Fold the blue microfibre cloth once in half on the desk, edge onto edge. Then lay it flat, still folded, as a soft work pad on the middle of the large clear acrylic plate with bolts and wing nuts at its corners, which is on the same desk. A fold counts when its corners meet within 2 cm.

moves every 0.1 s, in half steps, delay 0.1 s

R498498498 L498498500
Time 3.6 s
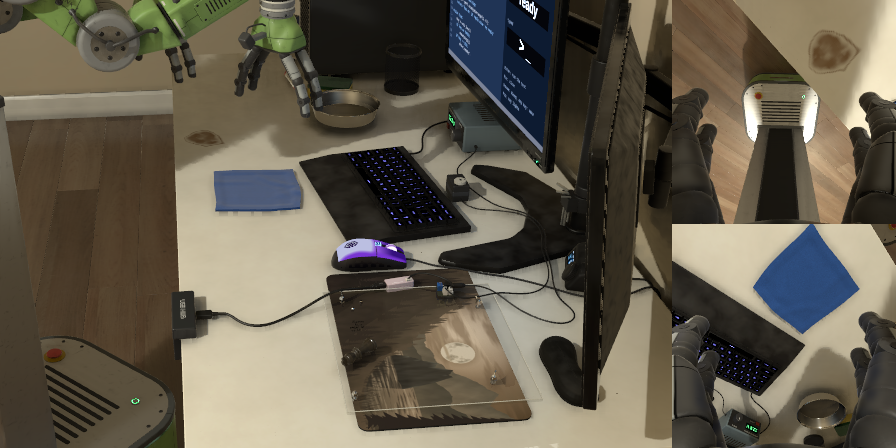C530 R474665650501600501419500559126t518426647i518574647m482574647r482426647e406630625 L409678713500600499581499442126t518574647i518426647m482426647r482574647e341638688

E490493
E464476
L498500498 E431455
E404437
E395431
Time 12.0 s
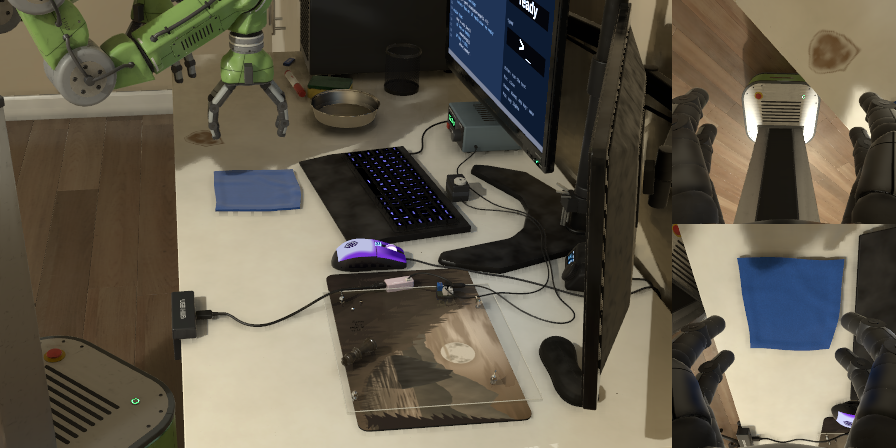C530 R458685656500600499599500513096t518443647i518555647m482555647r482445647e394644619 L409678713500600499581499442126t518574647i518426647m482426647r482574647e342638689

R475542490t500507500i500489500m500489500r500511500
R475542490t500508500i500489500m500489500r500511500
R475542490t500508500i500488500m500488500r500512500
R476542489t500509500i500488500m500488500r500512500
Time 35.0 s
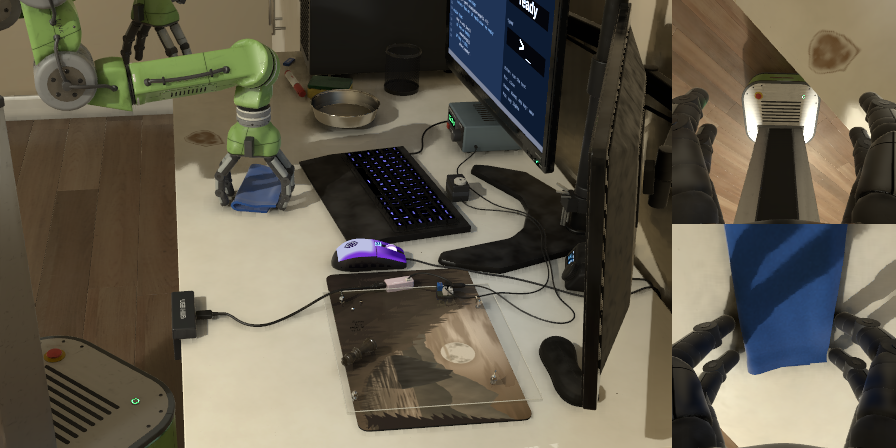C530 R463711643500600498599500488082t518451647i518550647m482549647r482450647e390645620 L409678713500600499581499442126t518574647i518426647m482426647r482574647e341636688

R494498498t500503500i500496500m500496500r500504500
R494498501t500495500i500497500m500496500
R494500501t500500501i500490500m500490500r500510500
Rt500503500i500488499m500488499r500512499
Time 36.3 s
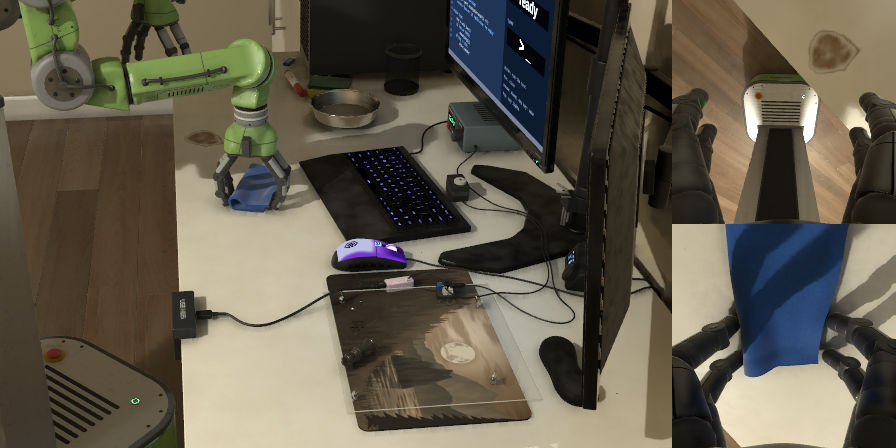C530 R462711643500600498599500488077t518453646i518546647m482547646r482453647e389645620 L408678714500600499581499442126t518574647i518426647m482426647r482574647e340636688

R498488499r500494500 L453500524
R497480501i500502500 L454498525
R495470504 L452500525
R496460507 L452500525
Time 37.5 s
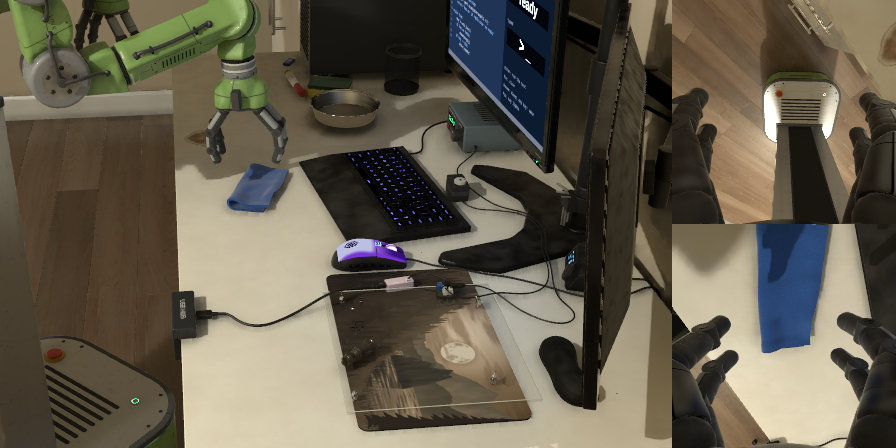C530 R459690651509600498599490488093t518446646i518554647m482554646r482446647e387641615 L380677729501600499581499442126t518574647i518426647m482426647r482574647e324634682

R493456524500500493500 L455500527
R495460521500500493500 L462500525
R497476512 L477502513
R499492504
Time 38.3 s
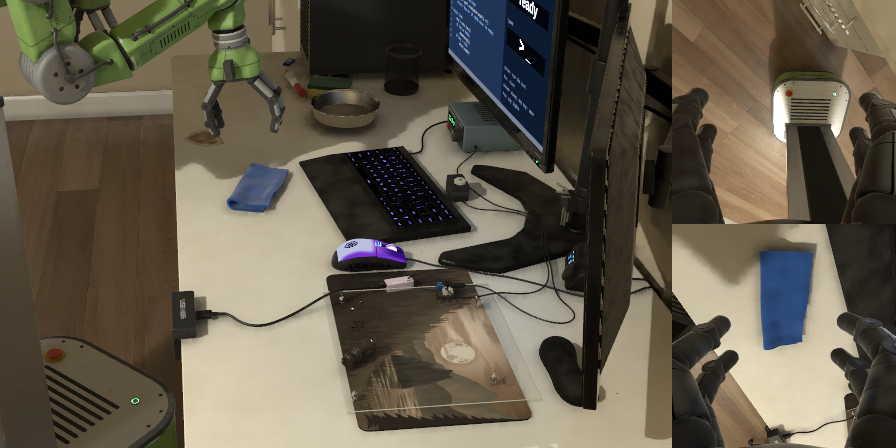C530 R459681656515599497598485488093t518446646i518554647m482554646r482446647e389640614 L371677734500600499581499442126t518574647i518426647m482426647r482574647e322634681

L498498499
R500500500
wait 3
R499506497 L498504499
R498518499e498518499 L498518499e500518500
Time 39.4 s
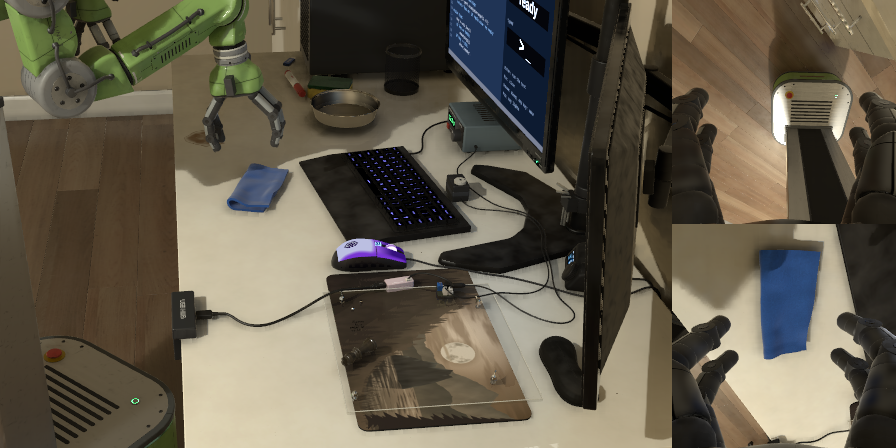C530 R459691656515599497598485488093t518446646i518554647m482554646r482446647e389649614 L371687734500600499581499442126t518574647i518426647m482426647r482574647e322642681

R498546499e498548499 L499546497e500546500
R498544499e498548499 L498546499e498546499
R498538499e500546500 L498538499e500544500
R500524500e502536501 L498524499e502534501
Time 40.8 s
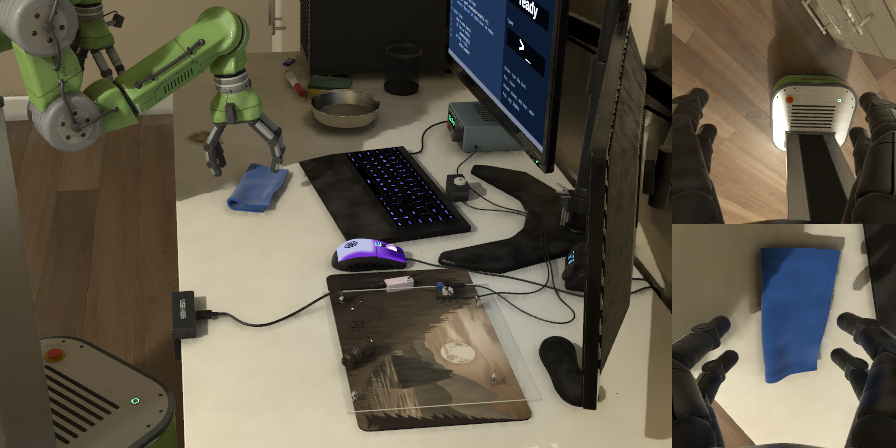C530 R459701656515599497598485488093t518446646i518554647m482554646r482446647e390663615 L371699734500600499581499442126t518574647i518426647m482426647r482574647e322657681

Re506524506 L498536499e500534500
Re506518506 L500536500e498532499
Re504516505 L500530500e500526500
Re504512505 L500520500e500520500
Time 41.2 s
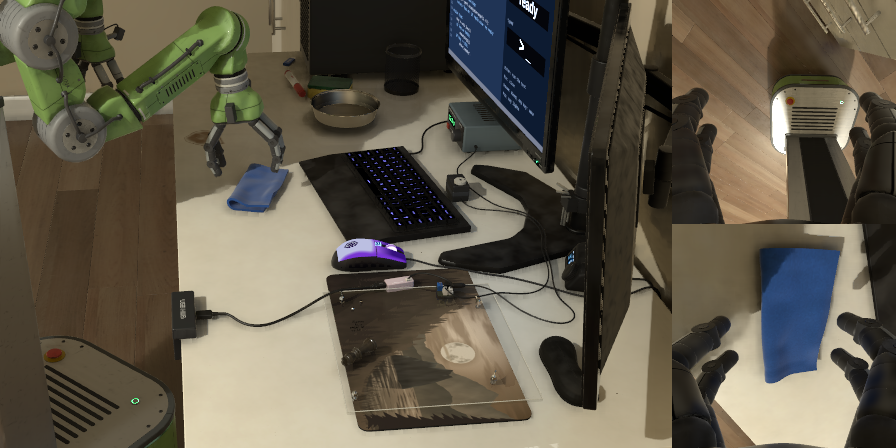C530 R459701656515599497598485488093t518446646i518554647m482554646r482446647e391667615 L371707734500600499581499442126t518574647i518426647m482426647r482574647e322663681

Re502510504 L498512499e500514500
Re503508502 L498510499e500512500
Re502506501 L499510497e498510499
Re502504501 L499508497e500508500
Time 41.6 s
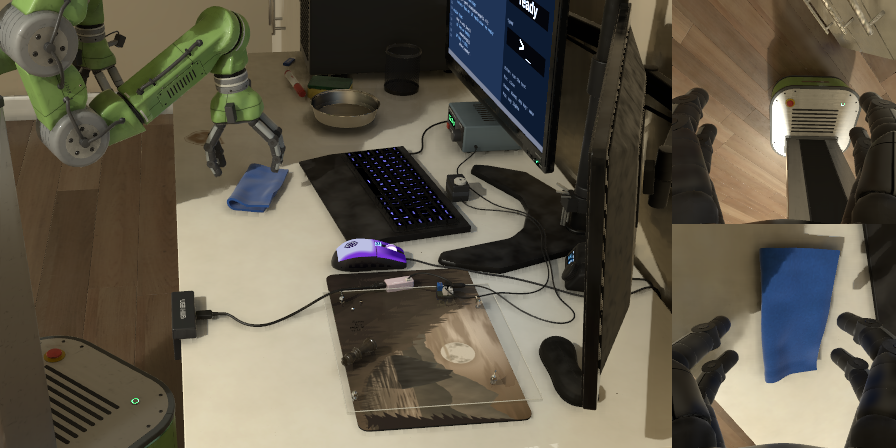C530 R459701656515599497598485488093t518446646i518554647m482554646r482446647e392669616 L371710734500600499581499442126t518574647i518426647m482426647r482574647e322666681

Re499504502 L500504500e500506500
L500504500
R501500498
L498500499
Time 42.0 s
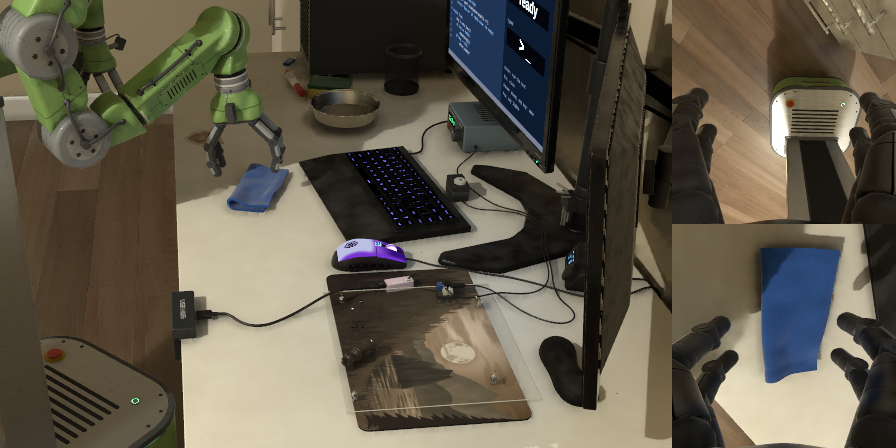C530 R459701656515599497598485488093t518446646i518554647m482554646r482446647e392669616 L371711734500600499581499442126t518574647i518426647m482426647r482574647e322667681

Re500502500 Le500500500
R498500499e500502500 L498500499e500502500
hold
L500500500
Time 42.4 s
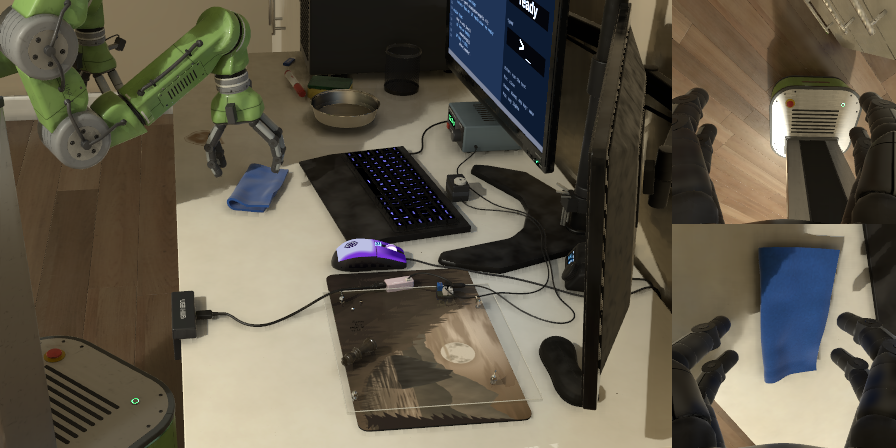C530 R459701656515599497598485488093t518446646i518554647m482554646r482446647e392669616 L371711734500600499581499442126t518574647i518426647m482426647r482574647e322667681

hold
hold
hold
L498500499
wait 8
R496504499500502500500t500506500i500496500m500495500r500504500
R491508499500504500500t500512500i500490500m500489500r500509500
R488510497500504500500t500513500i500488500m500487500r500511500
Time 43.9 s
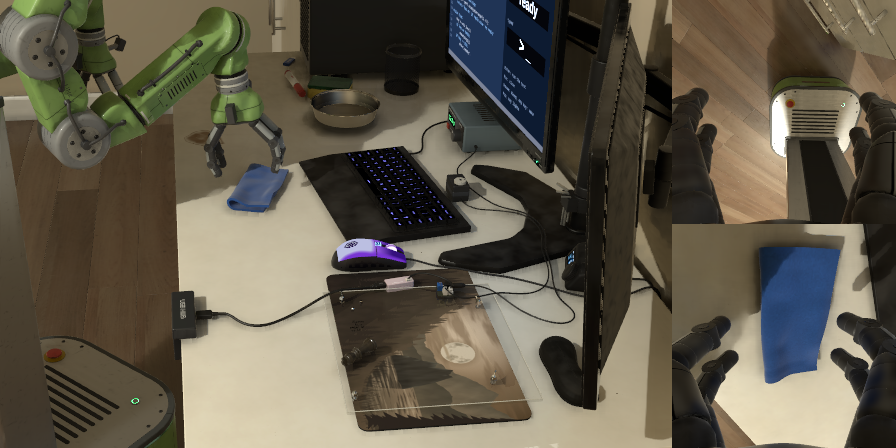C530 R458702656515599497598485487087t518449646i518552647m482551646r482448647e391670616 L371711734500600499581499442126t518574647i518426647m482426647r482574647e322667681

R487510494500504500500t500508500i500488500m500487500r500511500
R491510496500504500500i500488500m500488500r500512500
R492512497t500502500i500488500m500488500r500512500
R495510497t500505500i500488500m500488500r500512500
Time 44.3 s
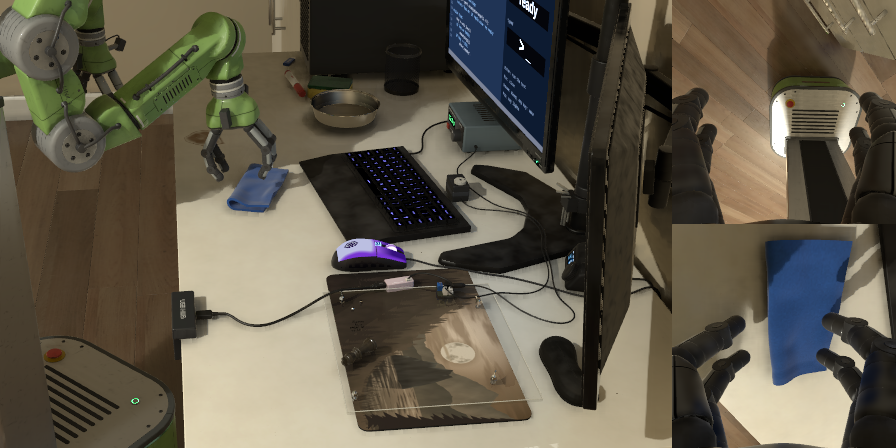C530 R456704655515599496598485484062t518459646i518538647m482536646r482462647e390670614 L371711734500600499581499442126t518574647i518426647m482426647r482574647e322667681

R496510495t500510500i500488500m500490500r500512500
R497512498t500512500i500495500m500495500r500506500
R498514499t500512500i500495500m500496500r500506500
R498512499t500502500i500493499m500494499r500507499
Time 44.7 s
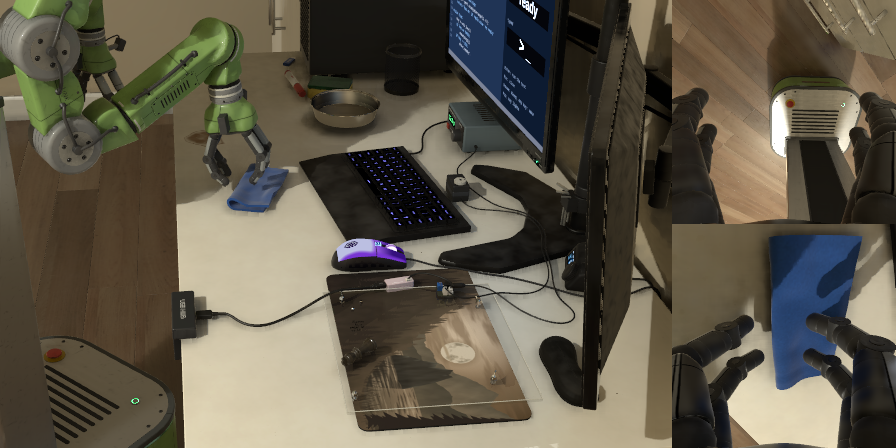C530 R456707655515599496598485484040t518471646i518526647m482525646r482473647e388671613 L371711734500600499581499442126t518574647i518426647m482426647r482574647e322667681

R498510499t500508498i500482495m500483495r500518495
R500506500t500501500i500499500m500499500r500502500
Rt500509498i500492497m500492498r500508497
Rt500500501i500508502m500509502r500492502
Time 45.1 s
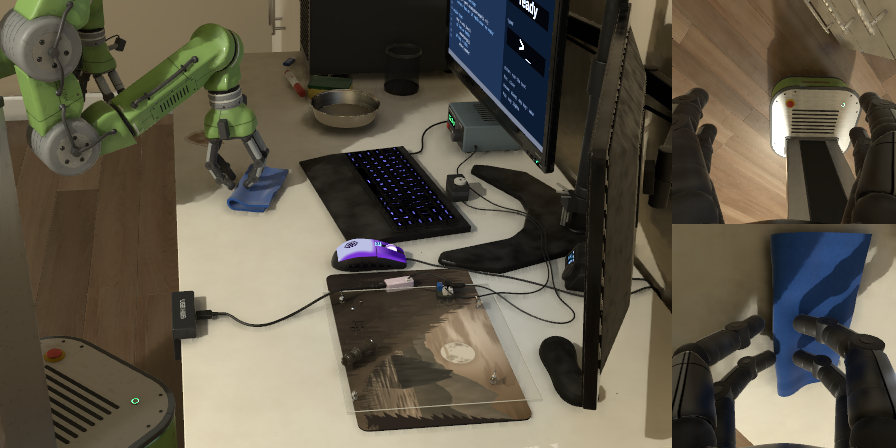C530 R456709655515599496598485484024t518477646i518517645m482517645r482483645e388671613 L371711734500600499581499442126t518574647i518426647m482426647r482574647e322667681

Rt500499501m500507502
Rr500492502
Rt500497501i500505501m500505501r500495501
Rt500498500
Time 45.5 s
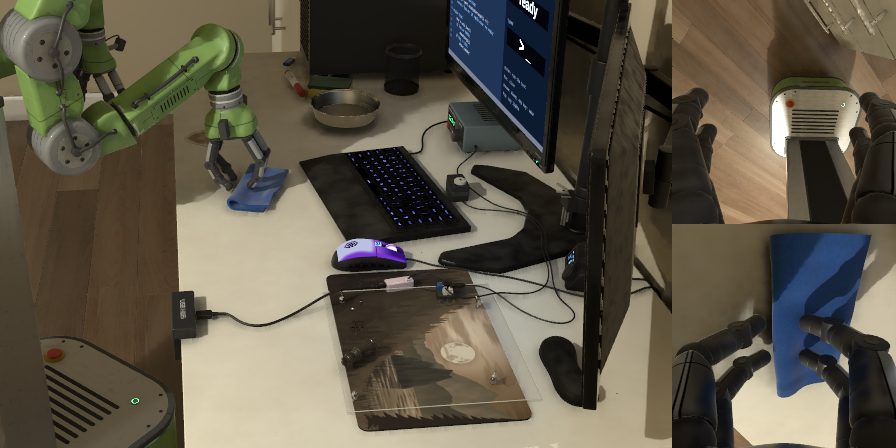C530 R456709655515599496598485484029t518477646i518522646m482523647r482477646e388671613 L371711734500600499581499442126t518574647i518426647m482426647r482574647e322667681

hold
Rr500499500
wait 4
R499504497
R499506497
hold
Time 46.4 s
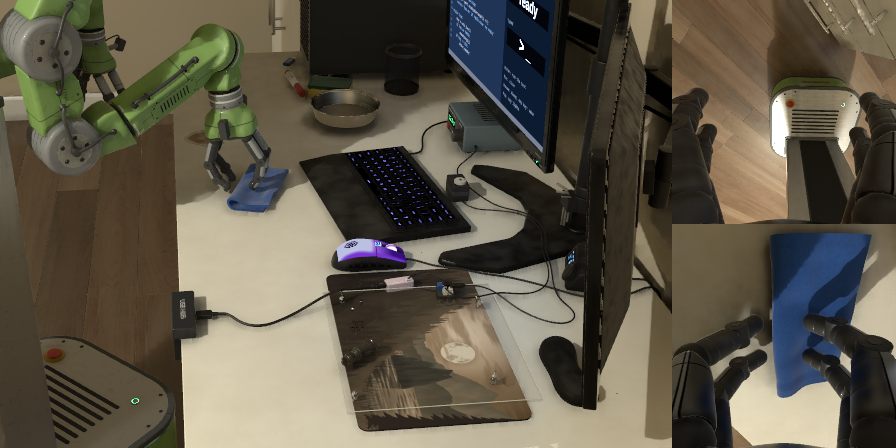C530 R456709655515599496598485484033t518475646i518525647m482525647r482475647e388671613 L371711734500600499581499442126t518574647i518426647m482426647r482574647e322667681

hold
R500500500
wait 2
R498502499
hold
R498502499
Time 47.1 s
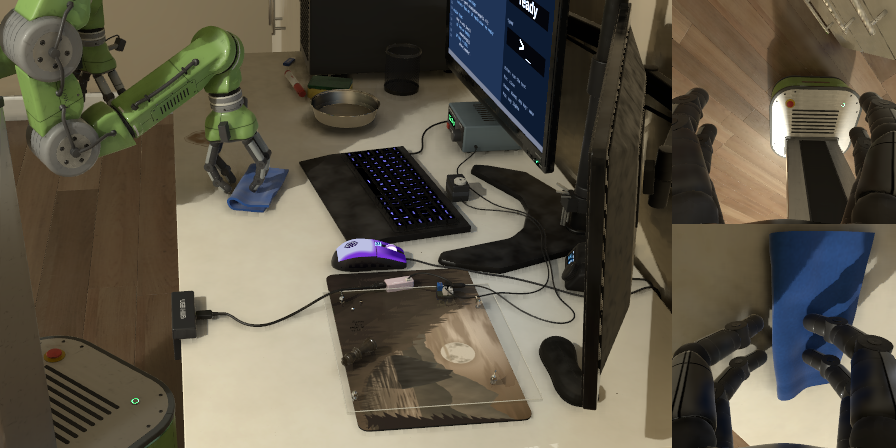C530 R456710655515599496598485484033t518475646i518525647m482525647r482475647e388671613 L371711734500600499581499442126t518574647i518426647m482426647r482574647e322667681

hold
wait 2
Rt500504500i500495500m500495500r500505500
R500498500
Rt500504500i500495500m500495500r500505500
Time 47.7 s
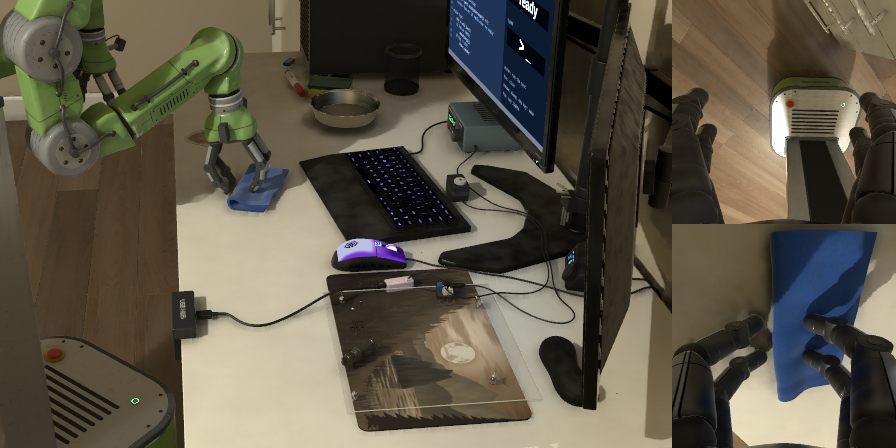C530 R456710655515599496598485484030t518477646i518523647m482523647r482477647e388672613 L371711734500600499581499442126t518574647i518426647m482426647r482574647e322667681

Rt500504500i500495500m500495500r500505500
Rt500504500i500495500m500495500r500505500
Rt500504500i500495500m500495500r500505500
R501500498t500504500i500495500m500495500r500505500
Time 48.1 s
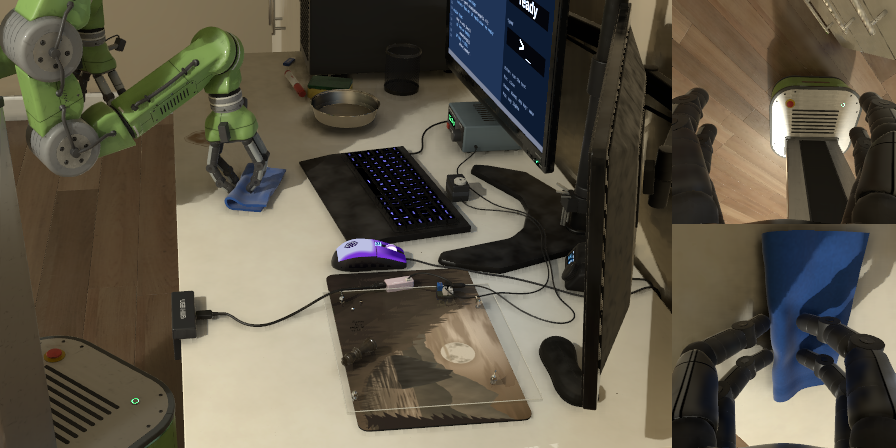C530 R456710655515599496598485484019t518482646i518517647m482518647r482483647e388672613 L371711734500600499581499442126t518574647i518426647m482426647r482574647e322667681

R501498498t500504500i500495500m500495500r500505500
R504498498t500504500i500495500m500494500r500505500
Rt500505500i500494500m500494500r500506500
R503500499t500505500i500494500m500494500r500506500
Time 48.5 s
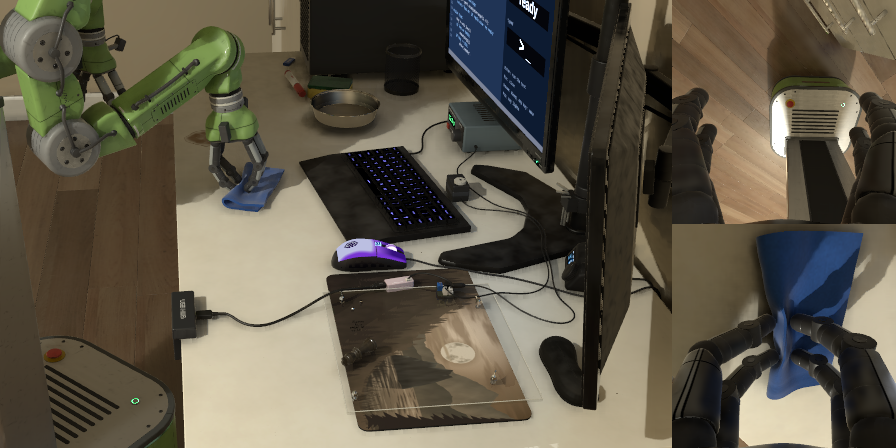C530 R457710655515599496598485484010t518487646i518512647m482512647r482488647e388672613 L371711734500600499581499442126t518574647i518426647m482426647r482574647e322667681

R503500499t500505500i500494499m500493499r500506499
R503498499t500505500i500493499m500493499r500507499
R503498499t500506500i500493499m500492499r500508499
R503498499t500505499i500492499m500497498r500503499
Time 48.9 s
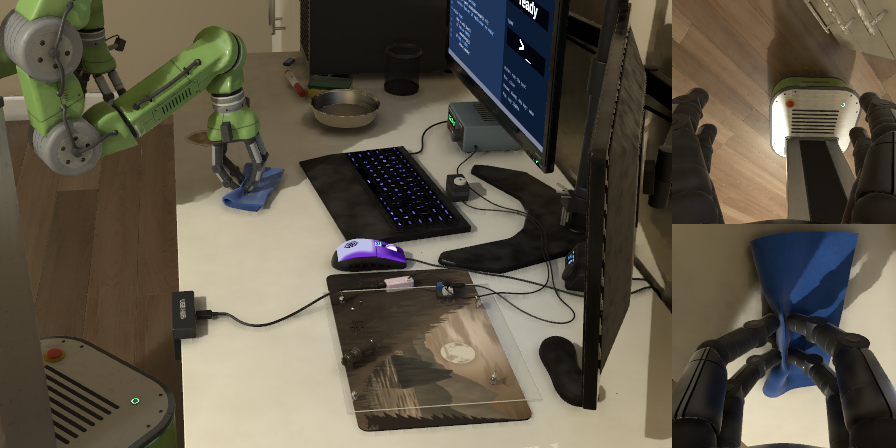C530 R457709655515599496598485484004t518490648i518510648m482510648r482490648e389672614 L371711734500600499581499442126t518574647i518426647m482426647r482574647e322667681

Rt500506498i500492497m500491497r500508497
Rt500510496i500486494m500485494r500514494
Rt500513494i500483492m500481492r500517492
hold
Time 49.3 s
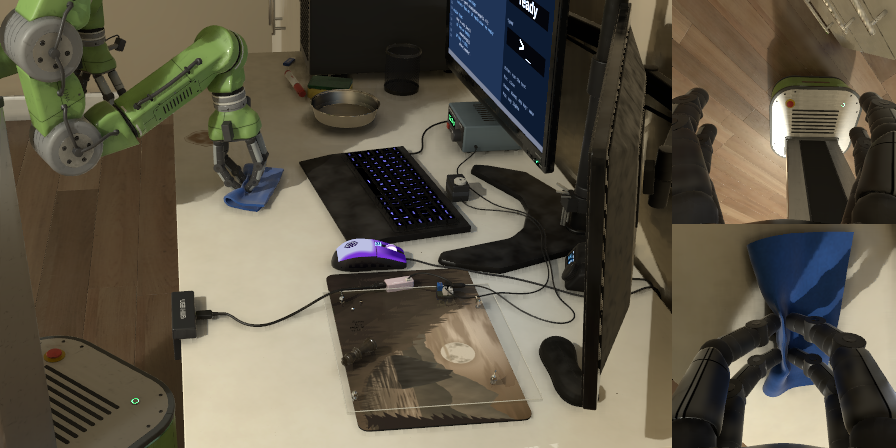C530 R458709655515599496598485484002t518491648i518509648m482509648r482491648e389672614 L371711734500600499581499442126t518574647i518426647m482426647r482574647e322667681

hold
R501492498
R504484498
R506476499
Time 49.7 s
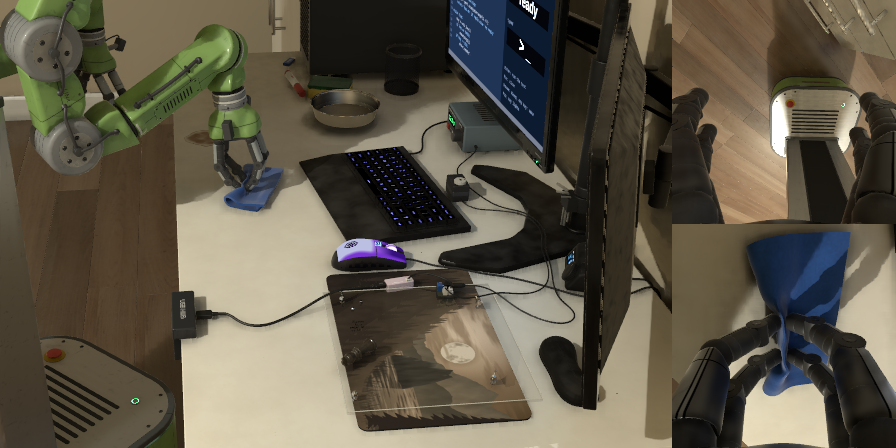C530 R458708654515599496598485484002t518491648i518509648m482509648r482491648e389671614 L371711734500600499581499442126t518574647i518426647m482426647r482574647e322667681

R507474500
R510472500
R513470499
R517468497501498503500
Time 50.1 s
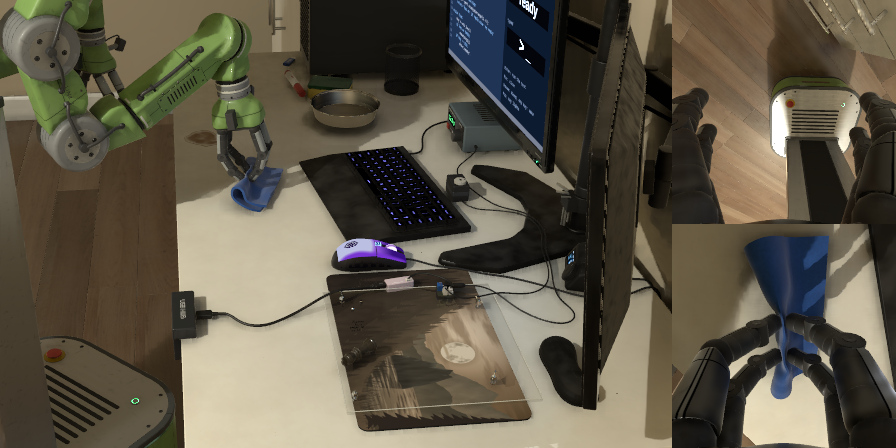C530 R460702655515599496598485484002t518491648i518509648m482509648r482491648e392670617 L371711734500600499581499442126t518574647i518426647m482426647r482574647e322667681

R519466496
R521466495501498503500
R522466493499498504500
R522466496501496506500e522464515
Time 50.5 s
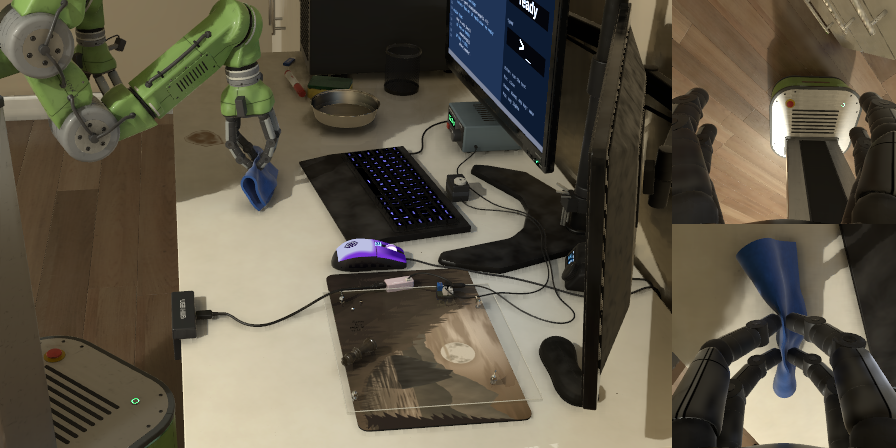C530 R464695654512599497598488485002t518491648i518509648m482509648r482491648e397666620 L371711734500600499581499442126t518574647i518426647m482426647r482574647e322667681

R519470496501496506500 Le500500500
R513480499
R504494498
hold
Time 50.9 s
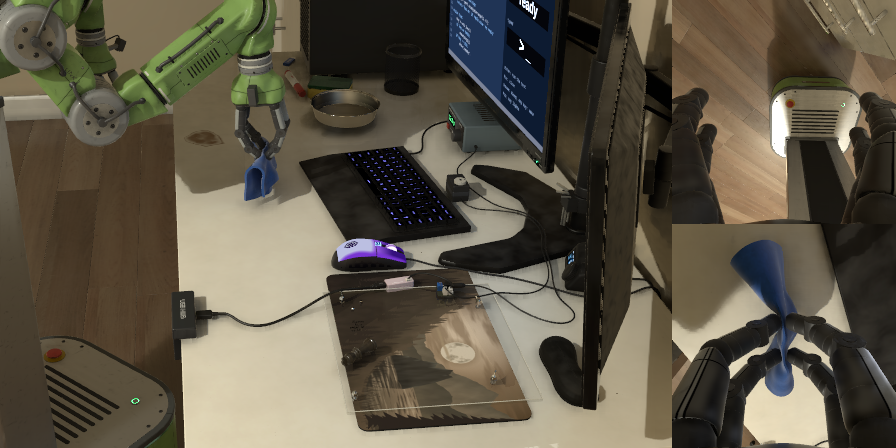C530 R467691653509600497599490487002t518491648i518509648m482509648r482491648e400662622 L371711734500600499581499442126t518574647i518426647m482426647r482574647e322667681

hold
hold
hold
hold
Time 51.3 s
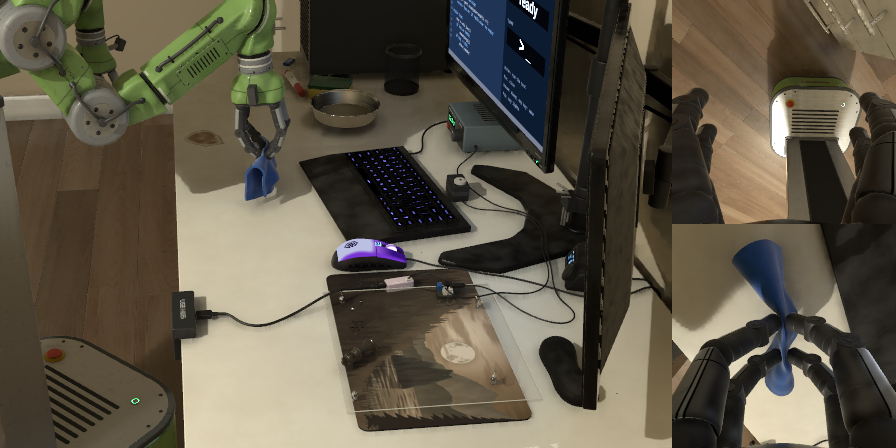C530 R467691653510600498599490487002t518491648i518509648m482509648r482491648e399662622 L371711734500600499581499442126t518574647i518426647m482426647r482574647e322667681

hold
hold
hold
hold
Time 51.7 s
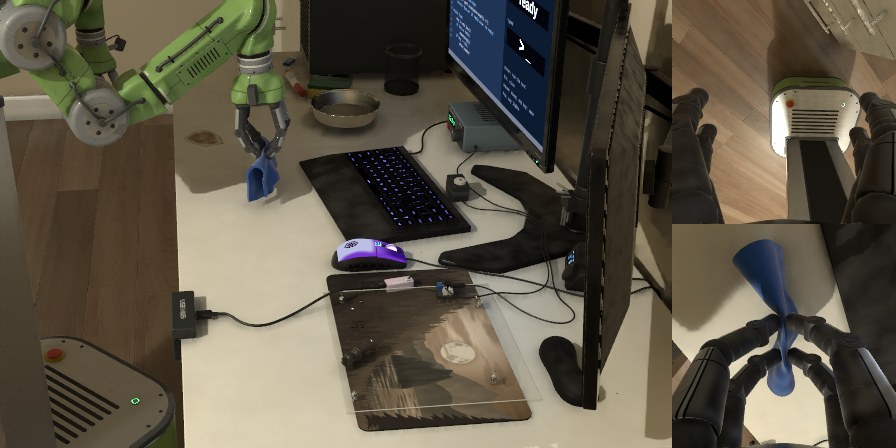C530 R467691653510600498599490487002t518491648i518509648m482509648r482491648e399662622 L371711734500600499581499442126t518574647i518426647m482426647r482574647e322667681

hold
hold
R512492501500498500500
R527484504501496503500e525478512
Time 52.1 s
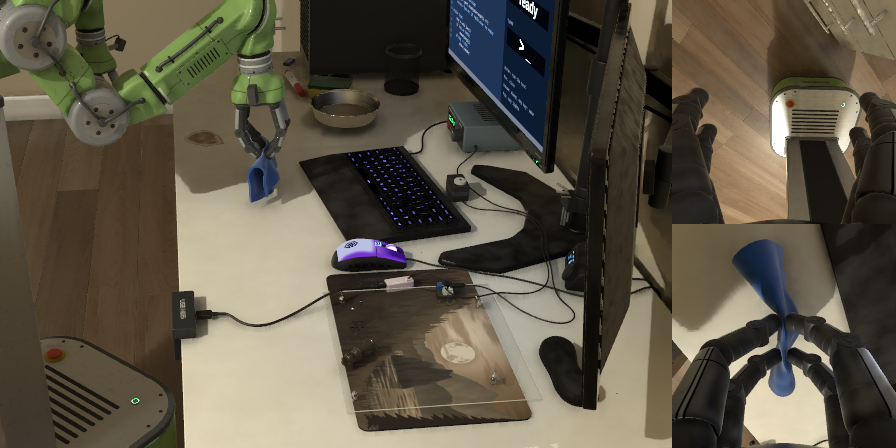C530 R468691653510600497599490488002t518491648i518509648m482509648r482491648e400661623 L371711734500600499581499442126t518574647i518426647m482426647r482574647e322667681

R537478506501496503500
R542476506501496503500e538464519
R545476504501496503500 Le502508501
R545476501501496503500e542462516
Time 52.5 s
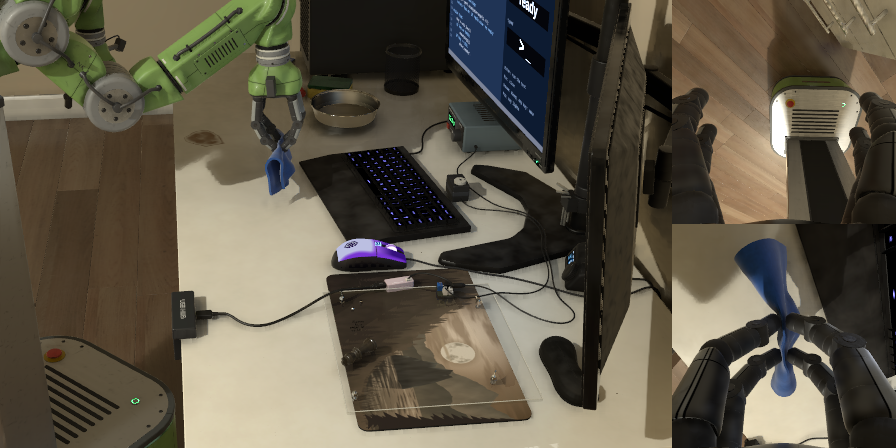C530 R477686655507600498599493491002t518491648i518509648m482509648r482491648e408654626 L371711734500600499581499442126t518574647i518426647m482426647r482574647e322666680

R547480495501496503500 Le502510501
R550478490501496503500e541462511
R554482484501496503500 Le502506501
R557480480501494503500
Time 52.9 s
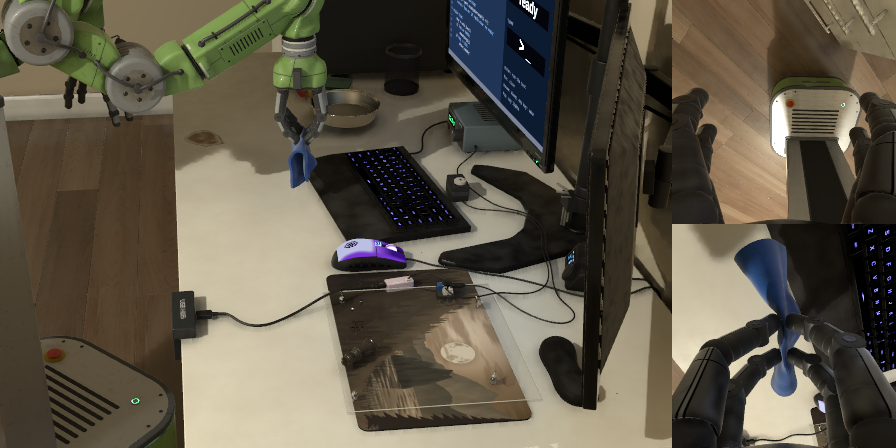C530 R487682653504600498600496493002t518491648i518509648m482509648r482491648e417647629 L371711734500600499581499442126t518574647i518426647m482426647r482574647e322666680

R556488470501494503500
R556486463502496501500
R554490457500496500500
R550490452500494500500
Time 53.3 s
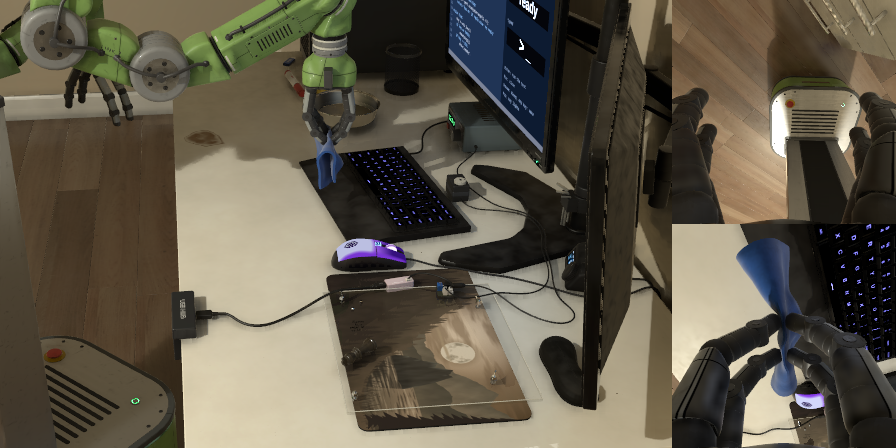C530 R499680646501600499600499497002t518491648i518508648m482509648r482491648e428644630 L371711734500600499581499442126t518574647i518426647m482426647r482574647e322667680

R544492445500494500500
R541490443499494497500
R536492440499494497500
R532492435499494497500
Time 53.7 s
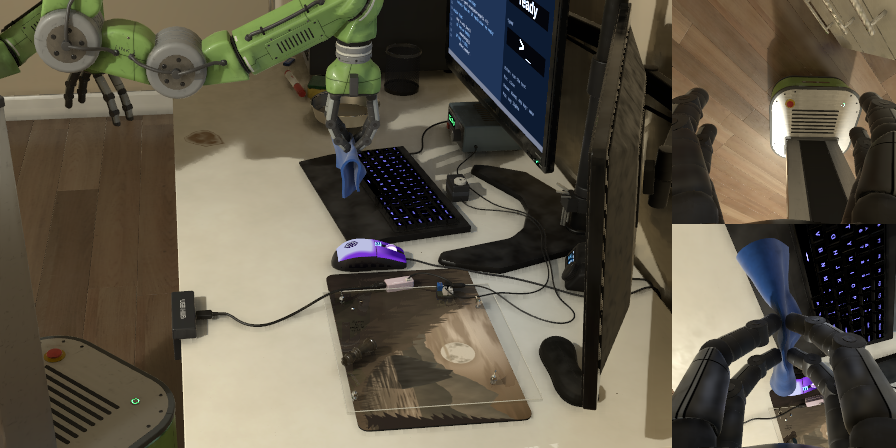C530 R508679635502600499600498502001t518491648i518508648m482509648r482491648e435642627 L371711734500600499581499442126t518574647i518426647m482426647r482574647e322667680

R528494430499494497500
R529492428499494494500
R525496428499494494500
R521498430499494494500
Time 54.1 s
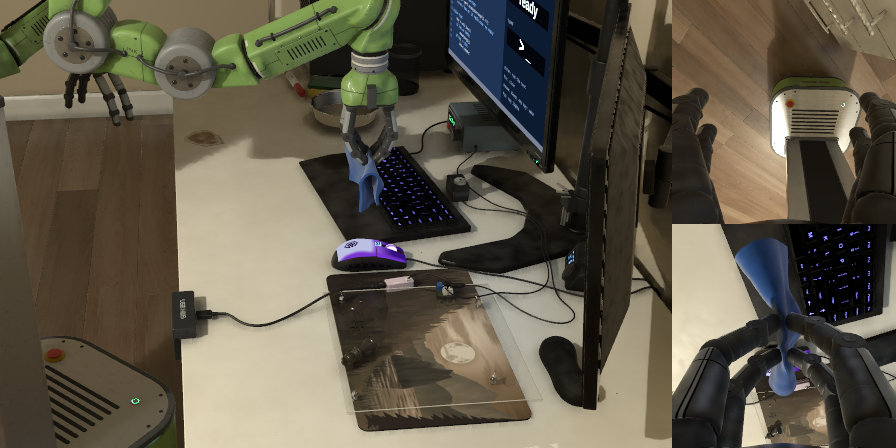C530 R515678620504600499600496506001t518491648i518508648m482509648r482491648e440641623 L371711734500600499581499442126t518574647i518426647m482426647r482574647e322667680

R519498433501494496500
R519496433500494493500
R516496434500494493500
R514494432499494494500
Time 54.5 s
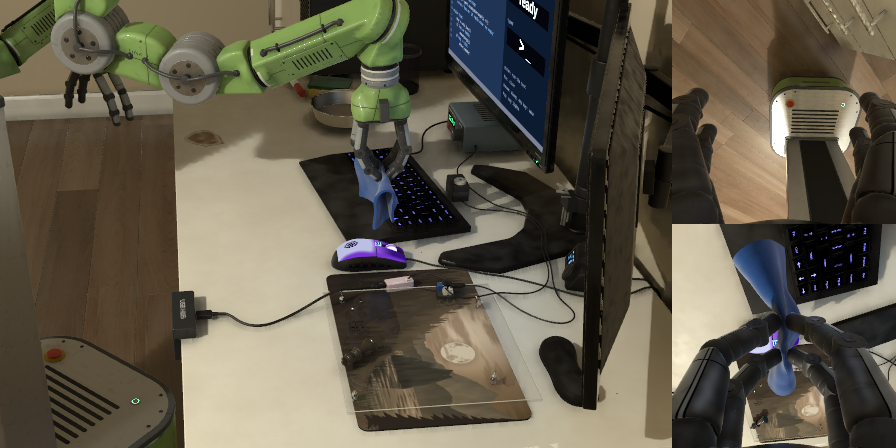C530 R519678607507600500599493510001t518491648i518508648m482509648r482491648e443641617 L371711734500600499581499442126t518574647i518426647m482426647r482574647e322667680

R514494432499494494500
R516494434499494494500
R517496436502496494500
R514496440502498494500
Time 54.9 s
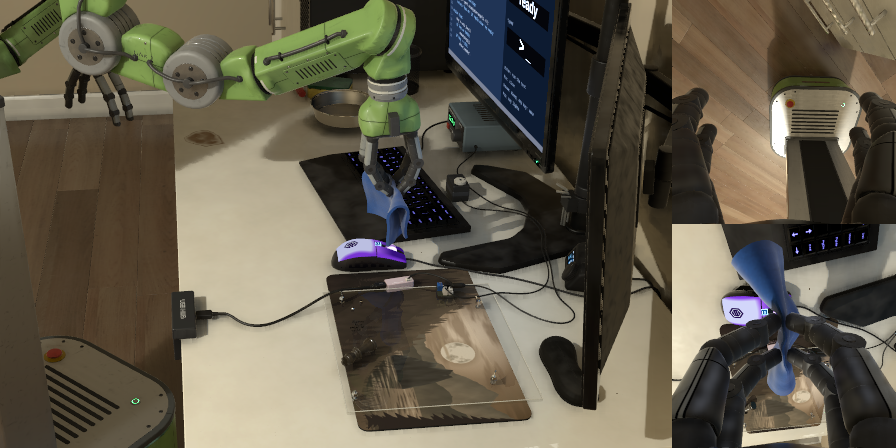C530 R523678593511599501598489514001t518491648i518509648m482509648r482491648e446639612 L371711734500600499581499442126t518574647i518426647m482426647r482574647e322667681

R512496443500500493500
R514496444
R513496446499500494500
R510496449500500493500
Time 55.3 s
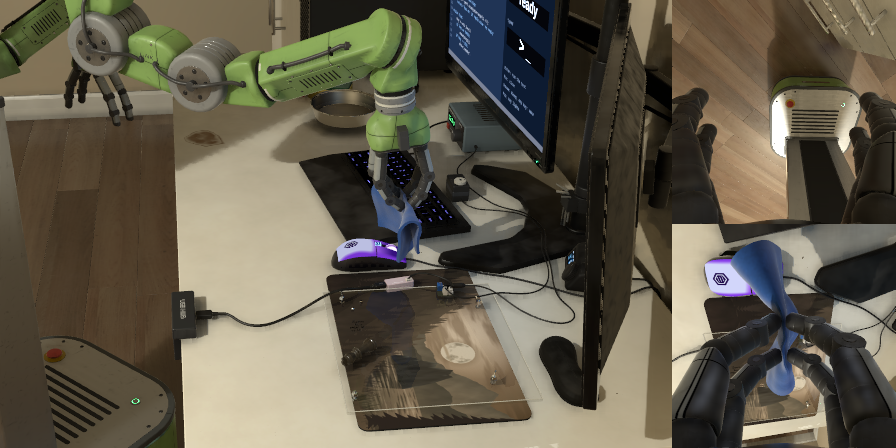C530 R526677581514599501598486514001t518491648i518509648m482509648r482491648e449638606 L371711734500600499581499442126t518574647i518426647m482426647r482574647e322667681

R506496451
R507494454499500494500
R506496456501500496500
R504496459501500496500
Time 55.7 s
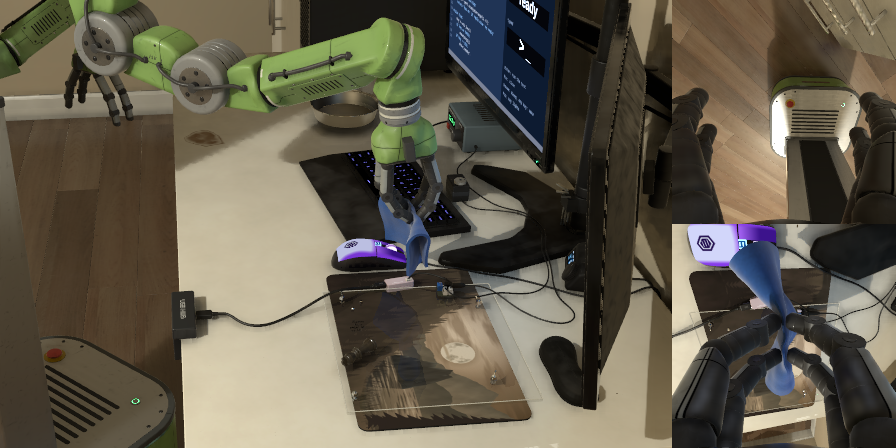C530 R528677572517599501598483514001t518491648i518509648m482509648r482491648e451637601 L371711734500600499581499442126t518574647i518426647m482426647r482574647e322667681

R501496474
hold
hold
hold
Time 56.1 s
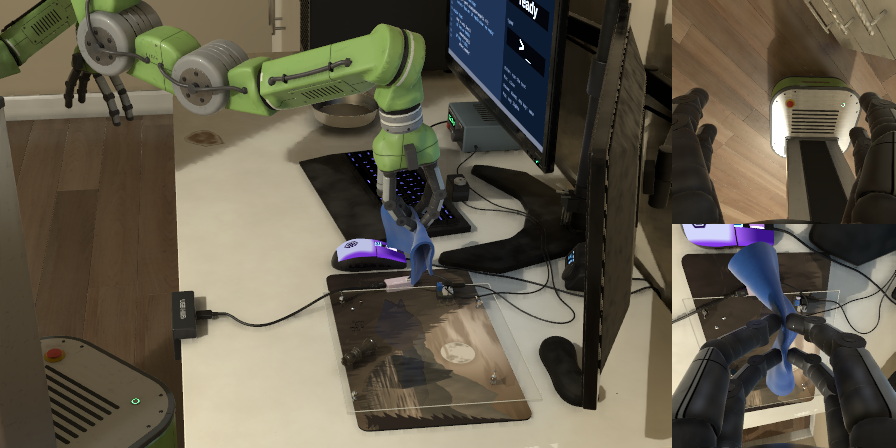C530 R529677568518598502597482514001t518491648i518509648m482509648r482491648e452637600 L371711734500600499581499442126t518574647i518426647m482426647r482574647e322667681

hold
hold
R497496501
hold
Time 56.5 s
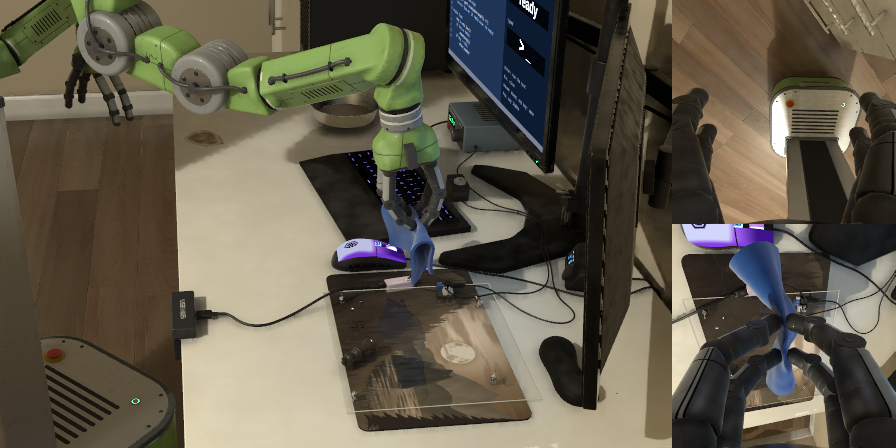C530 R529677568518598502597482514001t518491648i518509648m482509648r482491648e452637600 L371711734500600499581499442126t518574647i518426647m482426647r482574647e322667681

hold
hold
R497498501
hold
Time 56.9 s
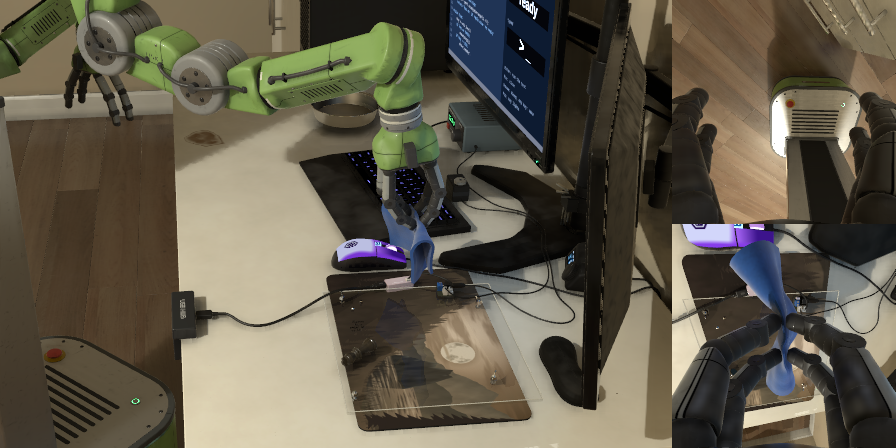C530 R529677569518598502597482514001t518491648i518509648m482509648r482491648e452637600 L371711734500600499581499442126t518574647i518426647m482426647r482574647e322667681

hold
hold
hold
hold
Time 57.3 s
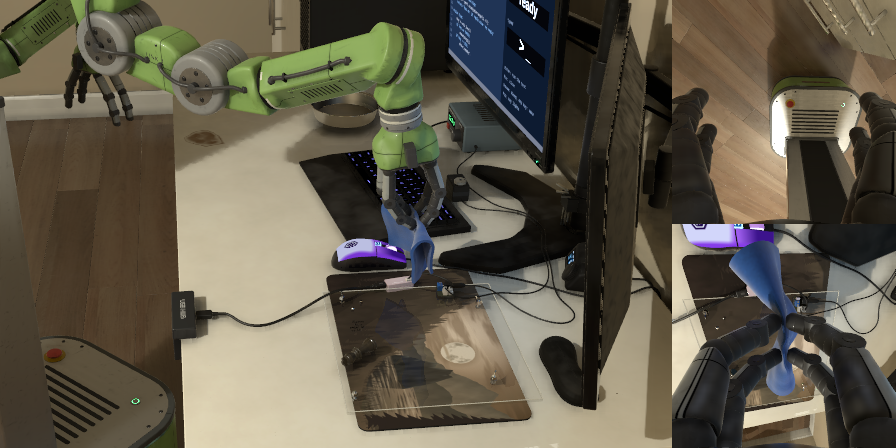C530 R529677569518598502597482514001t518491648i518509648m482509648r482491648e452637600 L371711734500600499581499442126t518574647i518426647m482426647r482574647e322667681

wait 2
R505498486499500497500
R511496469502500494500
R517494454501500491500
R520492446501500491500
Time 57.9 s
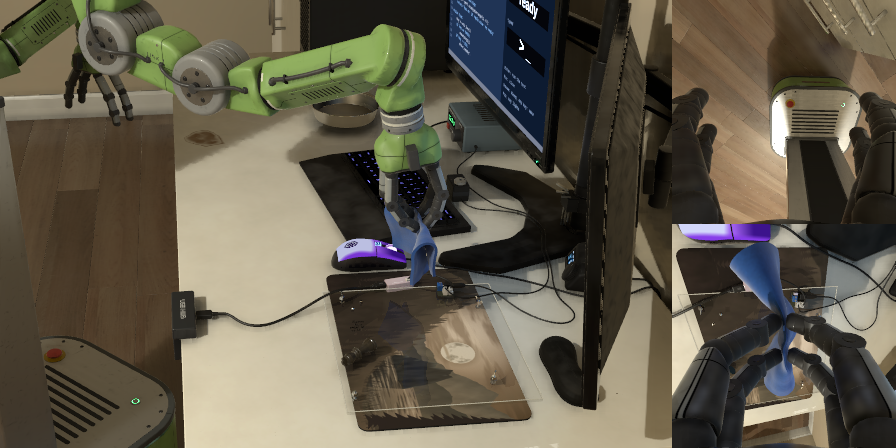C530 R531676565521598502597479513001t518491648i518509648m482509648r482491648e453636597 L371711734500600499581499442126t518574647i518426647m482426647r482574647e322667681

R522492442501500491500
R526490440500500490500
R528492441500500490500
R530492441500500490500
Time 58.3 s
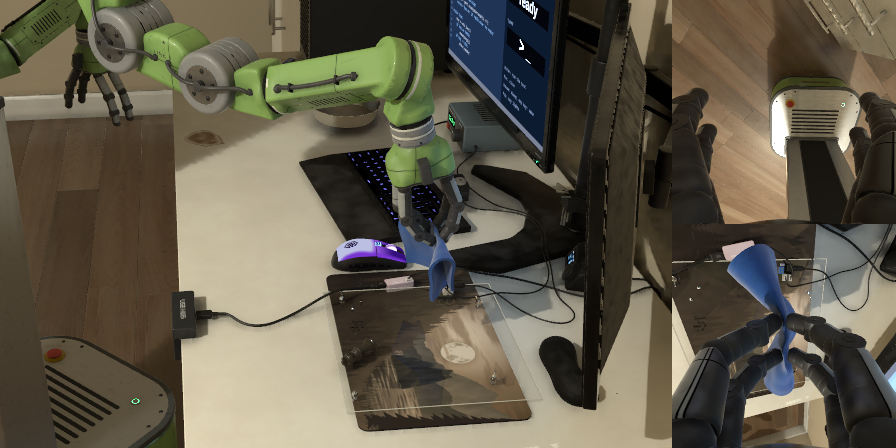C530 R537675553526596503596474513001t518491648i518509648m482509649r482491648e457631589 L371711734500600499581499442126t518574647i518426647m482426647r482574647e322667681

R530494445501500491500
R528492449501500491500
R522492457501500491500
R516492465498502492500
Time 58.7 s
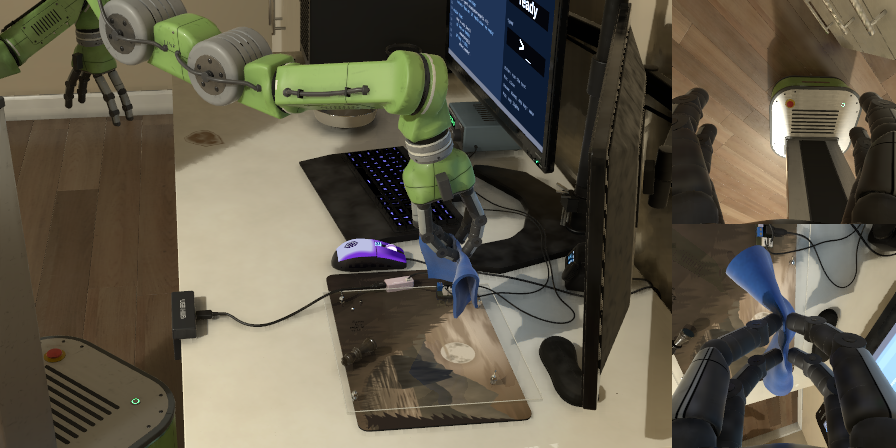C530 R543674542531595504594469513001t518491648i518509648m482509649r482492648e462624582 L371711734500600499581499442126t518574647i518426647m482426647r482574647e322667681

R509494480
R502494494499500497500
hold
hold
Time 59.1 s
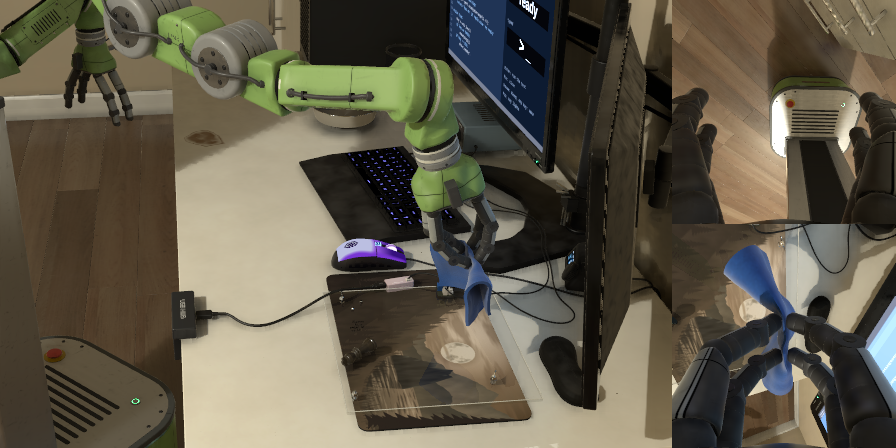C530 R545674538533594504593466513001t518491648i518509648m482509649r482492648e462622580 L371711734500600499581499442126t518574647i518426647m482426647r482574647e322667680

hold
R498502499 L498502499
R498512499e502510501 L497514501e500514500
R497528501e500528500 L497530501e500530500
